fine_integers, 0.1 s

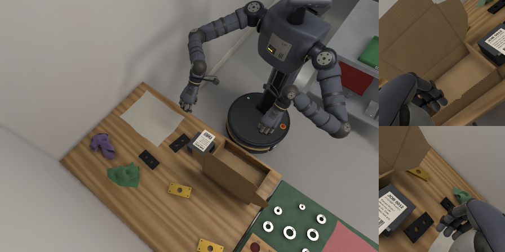R 643 -94 250, 0 0 -100, 95 32 0, 35, tips 15 22 124, 21 72 126, 4 72 125, -12 73 122, -28 75 110. L 462 231 247, 0 0 -100, -99 -12 0, 35, tips 15 -22 124, 21 -72 126, 4 -72 125, -12 -73 122, -28 -75 110. Base. Camera 1063 438 1386, -26 -36 -89, -75 66 -5
64320,-9418,25022,18341,25464,-23,3507,1511,2183,12427,2094,7201,12571,408,7180,12534,-1242,7279,12173,-2755,7477,10962,46169,23134,24694,-23496,20839,-56,3525,1494,-2167,12430,2092,-7201,12571,414,-7181,12534,-1244,-7256,12165,-2758,-7477,10962,0,0,0

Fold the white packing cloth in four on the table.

64807,-10216,24004,17696,25976,90,3498,1505,2189,12431,2096,7193,12573,405,7173,12537,-1245,7240,12176,-2745,7409,10882,47671,20179,23778,-23678,20634,-54,3503,1515,-2187,12430,2094,-7195,12573,411,-7175,12537,-1247,-7208,12169,-2747,-7411,10882,2,0,0
